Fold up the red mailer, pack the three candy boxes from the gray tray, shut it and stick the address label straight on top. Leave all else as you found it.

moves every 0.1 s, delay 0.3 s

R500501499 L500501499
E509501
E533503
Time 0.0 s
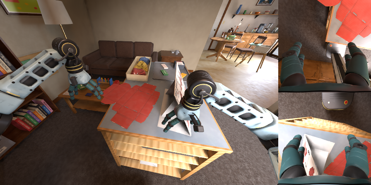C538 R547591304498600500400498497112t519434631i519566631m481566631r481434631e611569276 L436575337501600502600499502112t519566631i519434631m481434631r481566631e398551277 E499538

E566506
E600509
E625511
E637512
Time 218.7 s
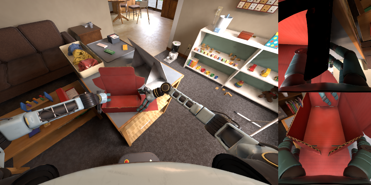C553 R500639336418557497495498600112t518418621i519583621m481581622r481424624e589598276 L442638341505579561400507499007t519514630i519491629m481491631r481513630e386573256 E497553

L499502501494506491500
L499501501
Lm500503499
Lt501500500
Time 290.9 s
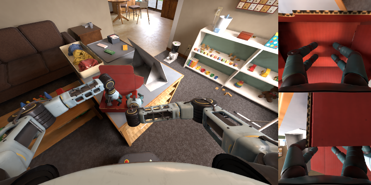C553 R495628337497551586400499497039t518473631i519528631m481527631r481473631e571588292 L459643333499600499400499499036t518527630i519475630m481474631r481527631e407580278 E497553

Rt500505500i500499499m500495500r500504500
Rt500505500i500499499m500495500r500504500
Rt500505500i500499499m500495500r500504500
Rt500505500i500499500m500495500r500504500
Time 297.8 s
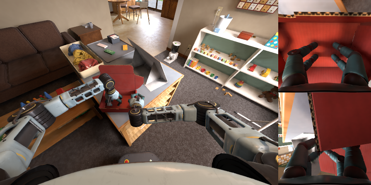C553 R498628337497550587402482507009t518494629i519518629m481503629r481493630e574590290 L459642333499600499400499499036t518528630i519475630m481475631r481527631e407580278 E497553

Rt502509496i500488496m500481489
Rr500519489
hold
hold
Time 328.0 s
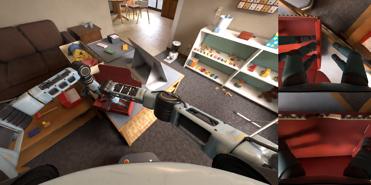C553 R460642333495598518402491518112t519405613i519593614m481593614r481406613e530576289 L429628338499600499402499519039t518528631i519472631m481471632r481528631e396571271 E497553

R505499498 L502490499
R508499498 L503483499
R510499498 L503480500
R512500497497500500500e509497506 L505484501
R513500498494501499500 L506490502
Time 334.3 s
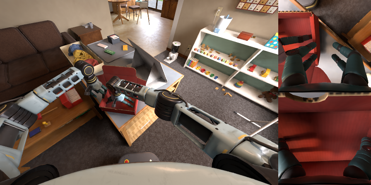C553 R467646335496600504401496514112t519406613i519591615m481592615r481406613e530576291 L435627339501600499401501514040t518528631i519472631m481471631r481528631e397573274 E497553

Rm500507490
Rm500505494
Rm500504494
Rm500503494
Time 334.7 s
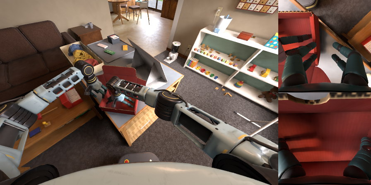C553 R467646334497600504401497514112t519406613i519591616m481594614r481406613e530576291 L435627339501600498401502514040t518528631i519472631m481471631r481528631e397573274 E497553

Lm500496502
Li500495503
Rm500506494
Rm500509493
Rm500509493
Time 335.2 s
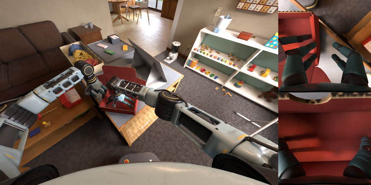C553 R467646334497600504401497514112t519406613i519591616m481589617r481406613e530576291 L435627339501600498401502514040t518528631i519472631m481471631r481528631e397573274 E497553

R500503502m500507495 Lm500496501
R500503503 Lm500496500
hold
Li500494502
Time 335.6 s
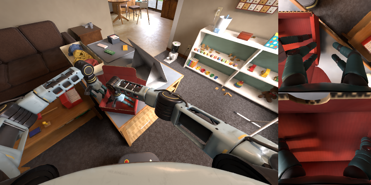C553 R467646334497600504401496514112t519406613i519591616m481590616r481406613e531576291 L435627340501600498401502514039t518528631i519472631m481472632r481528631e397573274 E497553

hold
Rm500502498 Lm500497501
hold
R501501500m500502497
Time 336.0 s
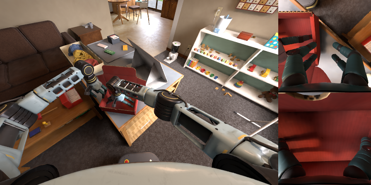C553 R467646335497600504401496513112t519406613i519591616m481593614r481406613e530576291 L435627339501600498401502514039t518528631i519472631m481471631r481528631e397573274 E497553

R503500500
R505499500
R506499500 Li500495502
R506499499m500503497 L500512498m500498500
R505499500m500503497 L500509498
R502499500 L500504499
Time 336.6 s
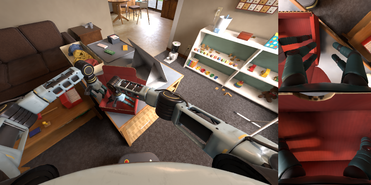C553 R468645335497600504401496513112t519406613i519591616m481591615r481406613e531576291 L435627339501600498401502514039t518528631i519472631m481471631r481528631e397573274 E497553

R501499500 L501498499
R500498500 L501492499
R501497499 L501486499
R502496499 L500481498i500498500m500501500e497489503
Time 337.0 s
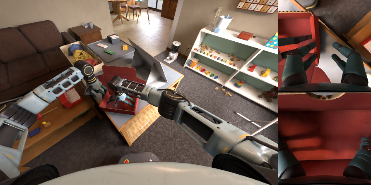C553 R469645334497600504401496514112t519406613i519591616m481591616r481406613e534577292 L435626339501600498401501514040t518528631i519471632m481471631r481528631e397572273 E497553

R502497498 L500480498i500503499m500502500
R501497499 L498480499i500504498
R501498499 L498481500
R501498499 L498482500i500502499
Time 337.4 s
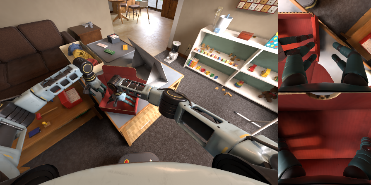C553 R470643334497600503401497514112t519406613i519591616m481591616r481406613e535576292 L435622338499600499401499514044t518528631i519468633m481470631r481528631e397571273 E497553

L498485499
R501499499 L499490499
L500495499
R501500499 L500498499
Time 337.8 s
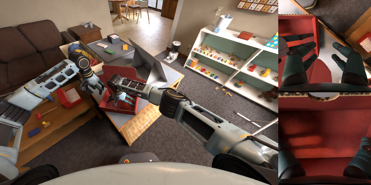C553 R470642334497600503401497514112t519406613i519591616m481591616r481406613e536576292 L434615338499600499401499514040t518528631i519471631m481471631r481528631e396568273 E497553

hold
hold
hold
hold
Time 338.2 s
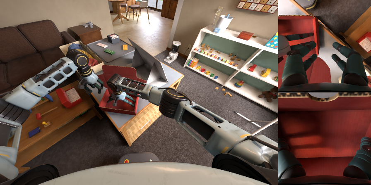C553 R470642334497600503401497514112t519406613i519591616m481591616r481406613e536576292 L433613338499600499401499514040t518528631i519472631m481471631r481528631e396567273 E497553

hold
R502500498
R502500497
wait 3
R501495498
R501490498
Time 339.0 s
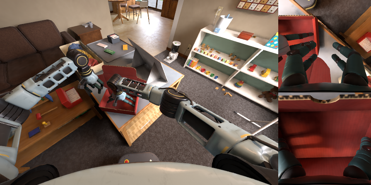C553 R470642333497600503401497514112t519406613i519591616m481591616r481406613e537576293 L433613338499600499401499514040t518528631i519472631m481471631r481528631e396567273 E497553

R501482497
R501477497
R501473496
R501472496e505486508
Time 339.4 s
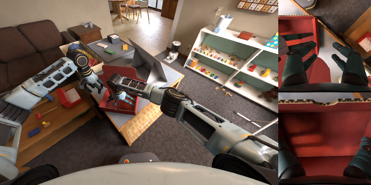C553 R470640333497600504401497514112t519406613i519591616m481591616r481406613e537576293 L433613338499600499401499514040t518528631i519472631m481471631r481528631e396567273 E497553

R500471496
R500472496
R501476496
R502481497
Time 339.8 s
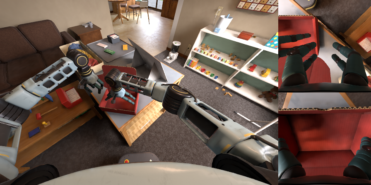C553 R470630332497600504401496514112t519405613i519591616m481591616r481406613e539573295 L433613338499600499401499514040t518528631i519472631m481471631r481528631e396566273 E497553

R502489498
R501495498
hold
hold
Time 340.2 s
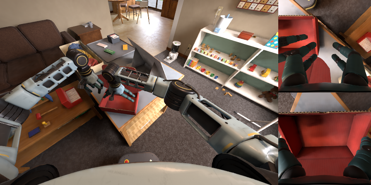C553 R470622331497600504401496514112t519405613i519591616m481591616r481406613e541570297 L433612338499600499401499514040t518528631i519472631m481471631r481528631e396566273 E497553

hold
hold
R504494493501499500500 L497498493501499500500
R506487485502498500500 L492494486502498500500
R511477475503496500500 L485489476503496500500
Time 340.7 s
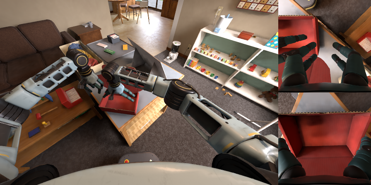C553 R470622331497600503401497514112t519405613i519591616m481591616r481406613e541569297 L433612338499600499401499514040t518528631i519472631m481471631r481528631e396566273 E497553

R516473468504496499500 L483487470504496500500
R523475467504495499500 L486489472504495500500
R529482470504496499500 L493492478504496500500
R535489474503496499500 L502497484504496500500
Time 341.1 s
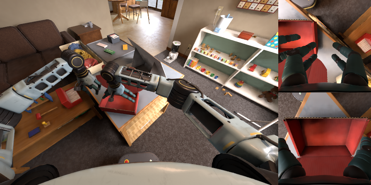C553 R472617326497600506401496511112t519405613i519591616m481591616r481406613e544569298 L430610334499600501401499512040t518528631i519472631m481471631r481528631e392566269 E497553

R538493477502496499500 L508499487504496500500
R540495478502496499500i500504497e540493503 L514500486503496500500
R542496478502497499500e541488502 L518500484503496500500
R544497479502497499500 L522500480503497499500
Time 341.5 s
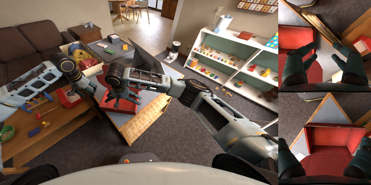C553 R481610317497599511400496506112t519405613i519591616m481591616r481406613e555570300 L428608327499600507400498507040t518528631i519472631m481472631r481528631e386564261 E497553

R547497480502497499500 L526501478503497499500
R550498483502496498500 L530501475503497500500
R554498486502497498500 L534501473503496500500
R557498489502497498500 L537501470504496500500
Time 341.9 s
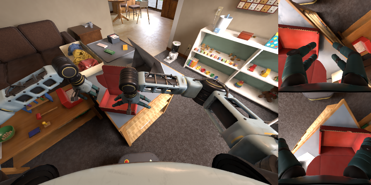C553 R494609311496599514400496502112t519405613i519595613m481591616r481406613e569569301 L434608322499599511400498502040t518528631i519472631m481472631r481528631e385564259 E497553

R559499492502497499500 L539502468504496499500
R562500494502497499500 L542502465503497499500
R564501496502497499500 L544501465503497499500
R559501498502497498500 L540501468502497500500
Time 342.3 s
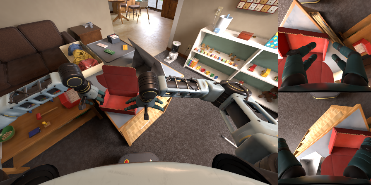C553 R511608307497598517400497498112t519405613i519595613m481591616r481406613e586568297 L444608313498599515400498498040t518528631i519472631m481472631r481528631e385565259 E497553

R548501499 L533501474502498500500
R530501500 L520501483
R515501500
L502501497
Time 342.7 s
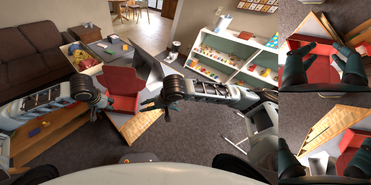C553 R531608306496598520400497494112t519405613i519595613m481591616r481406613e605566286 L458608303498598519400499494040t518528631i519472631m481472631r481528631e389569264 E497553

hold
R500501499500500500500
hold
hold
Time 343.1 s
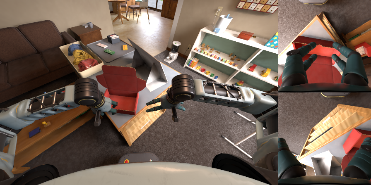C553 R536608306497598520400498493112t519405613i519595613m481591616r481406613e612564280 L462609300498598519400499494040t518528631i519472631m481472631r481528631e392571267 E497553

B500498497
B499492489
B497484476
B495476463
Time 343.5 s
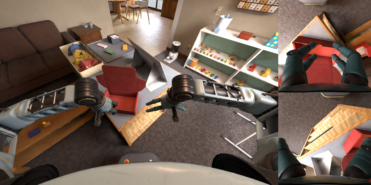C553 R537608306497598520400498493112t519405613i519595613m481591616r481406613e612564280 L462608300498598519400499494040t518528631i519472631m481472631r481528631e391571267 E497553

B494468451
B493461441
B491455432
B489451426
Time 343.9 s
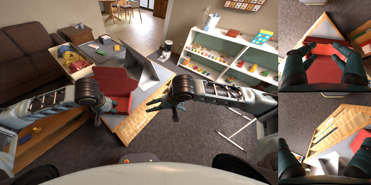C553 R537608306497598520400499493112t519405613i519595613m481591616r481406613e611564282 L462609300498598519400499494040t518528631i519472631m481472631r481528631e390571265 E497553

B489448422
B488447419
B488447419
B489449422
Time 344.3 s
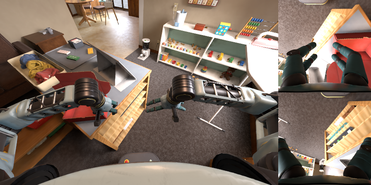C553 R537608306497598520400498493112t519405613i519595613m481591616r481406613e608564282 L462609300498598519400499494040t518528631i519472631m481472631r481528631e388571263 E497553

B490452427
B491457434
B492462442
B494469453
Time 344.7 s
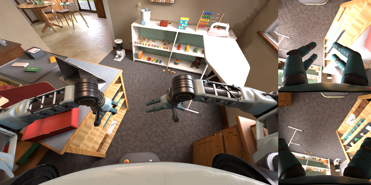C553 R536608306497598520400498493112t519405613i519595613m481591616r481406613e607564283 L462608300498598519400499494040t518528631i519472631m481472631r481528631e387571263 E497553

B496477464
B497485477
hold
B502499498
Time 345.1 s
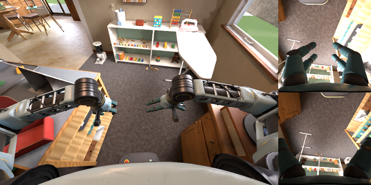C553 R536608306496598520400498493112t519405613i519595613m481591616r481406613e609564282 L461608300497598519400499494040t518528631i519472631m481472631r481528631e388571265 E497553

B508500500
B514500498
B519499497
B524499495
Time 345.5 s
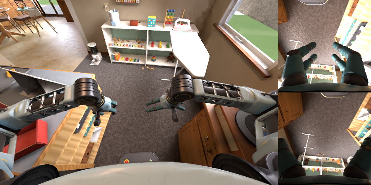C553 R536608306497598520400498493112t519405613i519595613m481591616r481406613e612564281 L461608300498598519400499494040t518528631i519472631m481472631r481528631e391571267 E497553

B529498495
B534498494
B539498493
B543498492
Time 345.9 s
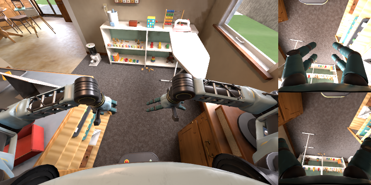C553 R536608307497598520400498493112t519405613i519595613m481591616r481406613e612564279 L462608301498598519400499494040t518528631i519472631m481472631r481528631e391571266 E497553

B547497491
B551497490
B555497490
B557496490
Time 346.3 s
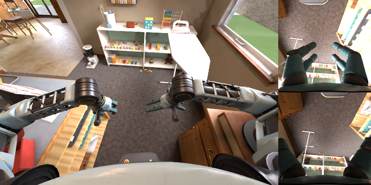C553 R537608306497598520400498493112t519405613i519595613m481591616r481406613e612564278 L462609301498598519400499494040t518528631i519472631m481472631r481528631e392571264 E497553

B559496489
B561496488
B564496488
B565496489
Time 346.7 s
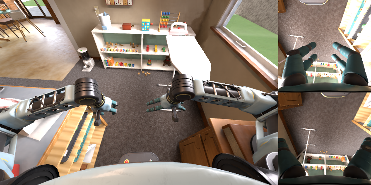C553 R537608306497598520400498493112t519405613i519595613m481591616r481406613e612564277 L462609300498598519400499494040t518528631i519472631m481472631r481528631e392571263 E497553

R500501500 B565496488
B565496488
B564496488
B563496488
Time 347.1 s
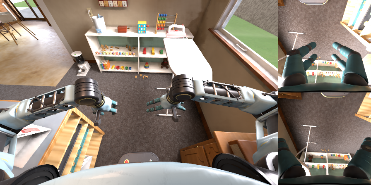C553 R537608306497598520400498493112t519405613i519595613m481591616r481406613e612564277 L462609300498598519400499494040t518528631i519472631m481472631r481528631e391571263 E497553

B562496488
B561496489
B559497490
B556497490
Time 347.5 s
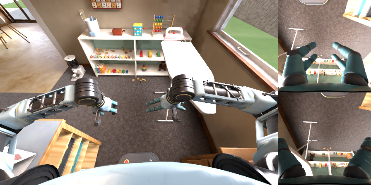C553 R536608306497598520400498493112t519405613i519595613m481591616r481406613e612564277 L462608300498598519400499494040t518528631i519472631m481472631r481528631e391571263 E497553

B552497490
B548497491
B545497492
B541498493
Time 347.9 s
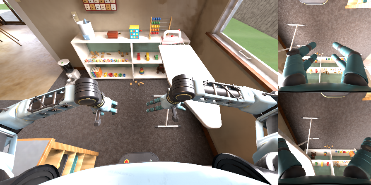C553 R537608306497598520400498493112t519405613i519595613m481591616r481406613e612564277 L462609300498598519400499494040t518528631i519472631m481472631r481528631e391571263 E497553

B536498493
B531498494
B526498495
B521499496
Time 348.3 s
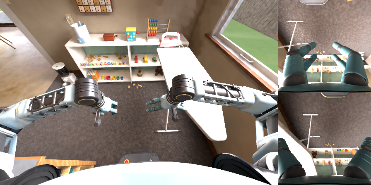C553 R536608306497598520400498493112t519405613i519595613m481591616r481406613e612564278 L462608300498598519400499494040t518528631i519472631m481472631r481528631e391571264 E497553

B516499497
B510500498
B505500500
B503500502
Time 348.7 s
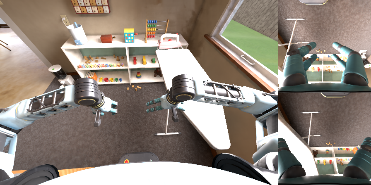C553 R536608306497598520400498493112t519405613i519595613m481591616r481406613e612564279 L462608300498598519400499494040t518528631i519472631m481472631r481528631e391571265 E497553

B505500506
B509500510
B514500515
B519500520
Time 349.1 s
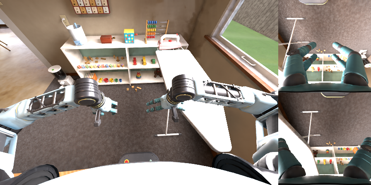C553 R537608306497598520400498493112t519405613i519595613m481591616r481406613e612564280 L462608300498598519400499494040t518528631i519472631m481472631r481528631e392571267 E497553

B523501526
B527501530
B531501534
B535501538
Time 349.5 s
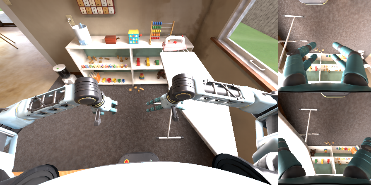C553 R536608307497598520400498493112t519405613i519595613m481591616r481406613e612564278 L462608301498598519400499494040t518528631i519472631m481472631r481528631e392571267 E497553

B538501542
B541501546
B545502550
B549502554
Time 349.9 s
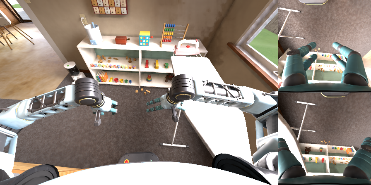C553 R536608307497598520400498493112t519405613i519595613m481591616r481406613e613564277 L462608301498598519400499494040t518528631i519472631m481472631r481528631e392571267 E497553

B552503557
B554503559
B556503562
B558503564
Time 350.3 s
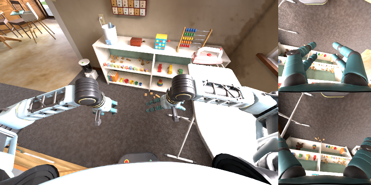C553 R536608306497598520400498493112t519405613i519595613m481591616r481406613e613564276 L462608301498598519400499494040t518528631i519472631m481472631r481528631e393571267 E497553

B560503567
B562504568
B564504570
B565504571
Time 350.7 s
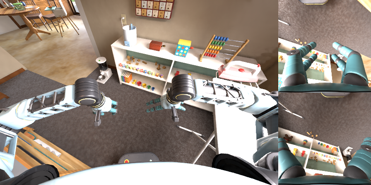C553 R536608306497598520400498493112t519405613i519595613m481591616r481406613e613564275 L462608300498598519400499494040t518528631i519472631m481472631r481528631e393571266 E497553

B565504572
B565504572
B566504573
B566504573
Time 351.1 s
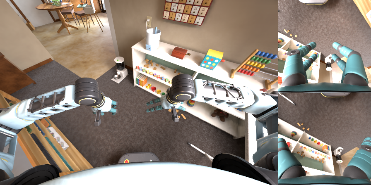C553 R536608306497598520400498493112t519405613i519595613m481591616r481406613e613564274 L462609300498598519400499494040t518528631i519472631m481472631r481528631e393571266 E497553

B565504572
B564504571
B564504570
B563504569
